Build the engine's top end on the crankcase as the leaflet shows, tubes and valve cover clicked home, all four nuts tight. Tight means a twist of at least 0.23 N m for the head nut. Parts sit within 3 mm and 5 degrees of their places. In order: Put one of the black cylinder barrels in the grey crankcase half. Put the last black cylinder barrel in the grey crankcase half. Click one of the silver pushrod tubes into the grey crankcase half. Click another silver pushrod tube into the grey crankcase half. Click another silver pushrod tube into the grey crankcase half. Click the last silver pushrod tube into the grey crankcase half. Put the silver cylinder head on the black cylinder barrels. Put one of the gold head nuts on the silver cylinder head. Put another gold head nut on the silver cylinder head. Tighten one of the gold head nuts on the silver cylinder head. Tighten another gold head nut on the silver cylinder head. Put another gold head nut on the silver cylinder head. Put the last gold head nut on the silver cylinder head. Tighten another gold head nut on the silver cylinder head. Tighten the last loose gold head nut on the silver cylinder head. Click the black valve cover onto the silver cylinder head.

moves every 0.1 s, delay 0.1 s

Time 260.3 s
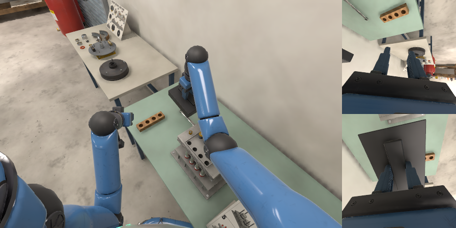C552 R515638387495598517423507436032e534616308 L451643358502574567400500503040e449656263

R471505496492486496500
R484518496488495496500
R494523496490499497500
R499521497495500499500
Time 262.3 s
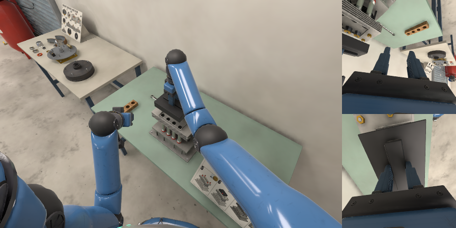C552 R504647386499600501437500423032e529609313 L451642359502574567400500503040e448656265

hold
hold
hold
hold
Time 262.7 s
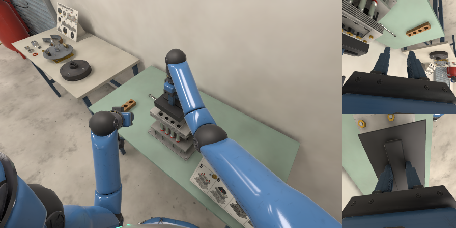C552 R504648384499600500437500423032e529609310 L451643358502575567400500503040e449656262

hold
hold
hold
hold
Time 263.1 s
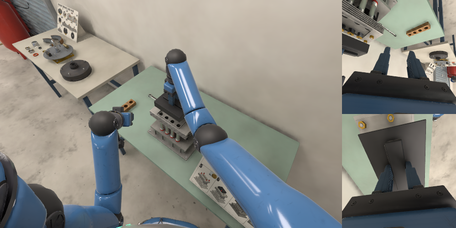C552 R504647385499600501437500423032e529609312 L451642359502574567400500503040e448656264

hold
R501505501
R502509499
R502510498500500500500
